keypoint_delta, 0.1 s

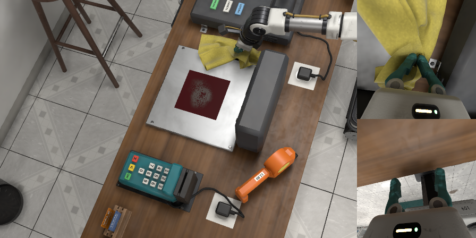R 392 1203 911, 0 100 0, 36 0 93, 72. L 19 1237 729, -33 93 13, 36 0 93, 1. Camera 1256, -13 92 37, 99 14 0

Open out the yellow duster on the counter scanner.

R500500500500500500500500500 L503499498513504491516504500
